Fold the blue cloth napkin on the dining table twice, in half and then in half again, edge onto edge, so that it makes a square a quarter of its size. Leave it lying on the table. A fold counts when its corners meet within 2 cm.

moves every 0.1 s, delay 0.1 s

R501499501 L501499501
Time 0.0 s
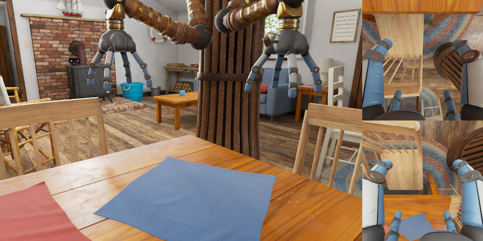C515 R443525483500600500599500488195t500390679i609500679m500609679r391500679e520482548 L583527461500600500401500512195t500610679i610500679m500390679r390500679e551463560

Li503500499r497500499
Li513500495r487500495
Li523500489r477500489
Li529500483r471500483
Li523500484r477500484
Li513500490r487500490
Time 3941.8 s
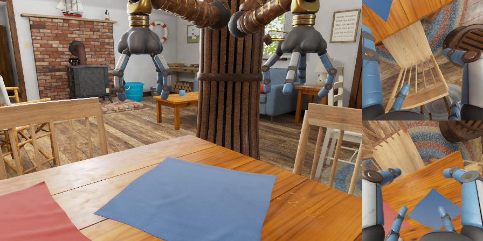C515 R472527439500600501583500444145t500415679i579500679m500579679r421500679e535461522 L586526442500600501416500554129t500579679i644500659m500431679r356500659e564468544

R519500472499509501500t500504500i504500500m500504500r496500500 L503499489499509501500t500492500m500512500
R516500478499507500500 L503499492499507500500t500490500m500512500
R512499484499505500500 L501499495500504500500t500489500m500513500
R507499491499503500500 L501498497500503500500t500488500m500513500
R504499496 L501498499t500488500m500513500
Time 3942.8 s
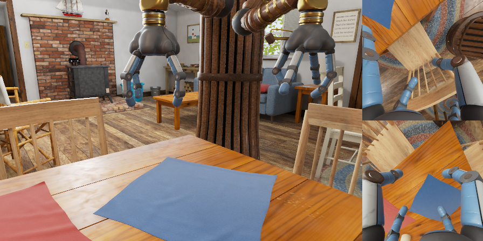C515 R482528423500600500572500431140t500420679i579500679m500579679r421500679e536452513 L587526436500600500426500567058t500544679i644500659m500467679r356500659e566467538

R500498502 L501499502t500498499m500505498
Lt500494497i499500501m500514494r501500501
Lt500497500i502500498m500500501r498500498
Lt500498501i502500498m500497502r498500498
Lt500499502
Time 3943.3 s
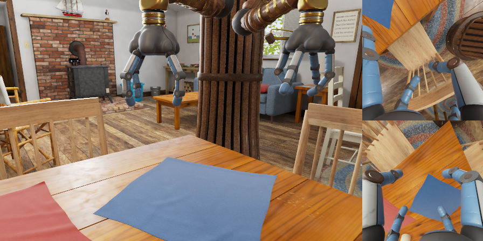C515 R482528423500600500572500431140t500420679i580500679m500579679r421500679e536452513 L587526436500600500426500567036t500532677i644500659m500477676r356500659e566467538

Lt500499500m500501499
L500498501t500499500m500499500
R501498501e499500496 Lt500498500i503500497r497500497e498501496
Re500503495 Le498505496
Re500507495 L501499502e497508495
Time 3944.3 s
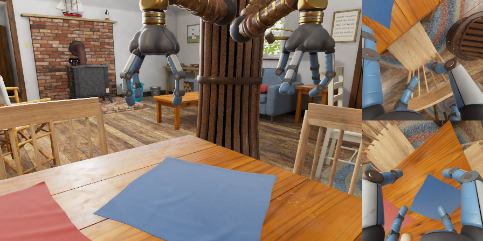C515 R482527423500600500572500431140t500420679i580500679m500579679r421500679e538459512 L587525436499600500426500567039t500530679i644500660m500471678r357500660e564474536

Re500510494 Le497510492
R501500502e499508495 Le498509493
Re498506495 L500500500e498506494
Le498503495
hold
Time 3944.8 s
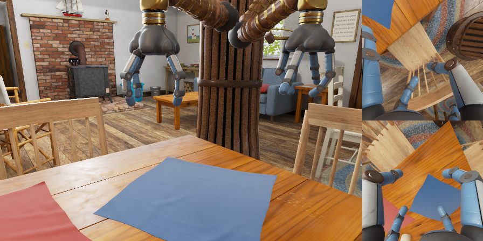C515 R482528423500600500572500431140t500420679i580500679m500579679r421500679e540465511 L587525436500600500426500567039t500530679i644500660m500471678r357500660e562480534

hold
L501500502
R500500501
hold
R501499500500501500500 L501499500
R507500494500504500500 L502497494500503500500e497492490
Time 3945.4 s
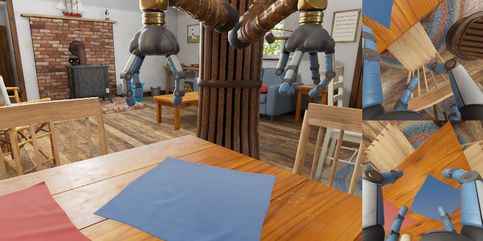C515 R482528423500600500572500431140t500420679i580500679m500579679r421500679e540466511 L587525436500600500426500567039t500530679i644500660m500471678r357500660e562481534

R513501486500507500500 L503495487500507500500e497488483
R521501476500511500500 L503492478500511500500
R527502469500514500500 L505489470499514500500
R530502466500516500500 L506488467499516500500e505480466
R529502466499516500500 L506488468499516500500e505478467
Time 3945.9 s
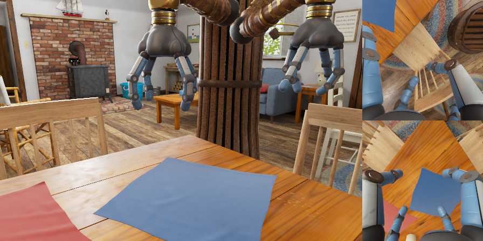C515 R491529413500600501560501420140t500420679i580500679m500579679r421500679e539459505 L589522426500600501437499578039t500530679i644500660m500471678r357500660e563476525

R525500470498514500500 L505488472499514500500
R522500476498512500500 L504490478499512500500
R516500484499508500500 L503493485499508500500
R511499490499505500500 L502495490499505500500
R505499495499503499500 L501497495499503500500
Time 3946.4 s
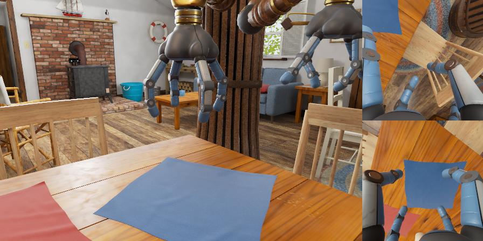C515 R504530397499600501538501408140t500420679i580500679m500580679r420500679e534448497 L591517411500600501458499591039t500530679i643500660m500471679r357500660e567467511

R502499500499501499500
hold
hold
hold
R500502501e493498496 L500503501e501500496
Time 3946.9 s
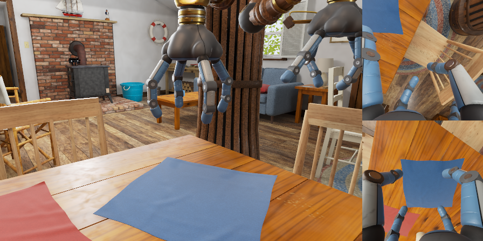C515 R505530396500600500536500407140t500420679i580500679m500580679r420500679e533447496 L591517410500600500461500592039t500530679i643500660m500471679r357500660e567466510

R500508501e493504496 L500508501e501506496
R500515502e493513496 L500515501e501514496
R499521502e493518497 L500521501e502519497
R500525502e491520497 L500525501e503521498
R500523502e491519497 L500524501e503520498
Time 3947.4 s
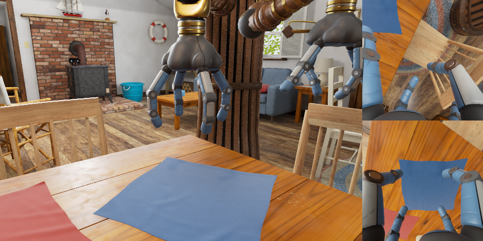C515 R505537395500600500536500407140t500420679i580500679m500580679r420500679e533453496 L591524410500600500461500592039t500530679i643500660m500471679r357500660e567473510

R500520502e492518497 L501520502e502519497
R500520502e492518497 L501520502e502519497
R500520502e492517497 L500520501e502518497
R500519502e493517497 L500519501e502517496
R500517501e493517497 L500517501e501517496
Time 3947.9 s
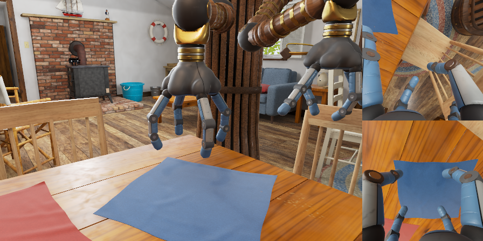C515 R505550396500600500536500407140t500420679i580500679m500580679r420500679e533465496 L591537410500600500461500592039t500530679i643500660m500471679r357500660e568485510

R500518502e493517497 L500518501e501518496
R500518502e493517497 L500519501e502518497
R501518502e493517497 L500519501e502518497
R500516502e494516497 L501517501e501517496
R500512501e496515497 L501511501e500515496
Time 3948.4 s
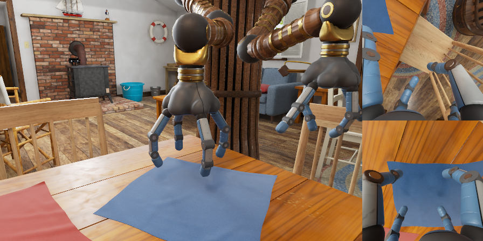C515 R505561396500600500536500407140t500420679i580500679m500580679r420500679e533476496 L591548410500600500461500592039t500530679i643500660m500471679r357500660e568496510

L500504501
hold
R500498502 L500499502
hold
hold
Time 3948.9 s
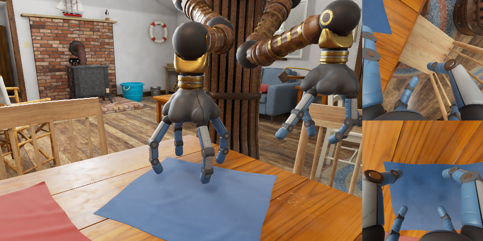C515 R505564395500600500536500407140t500420679i580500679m500580679r420500679e533480496 L591550410500600500461500592039t500530679i643500660m500471679r357500660e567500510

hold
R500501502
R500503502
R499505503
R499505503
R499505502
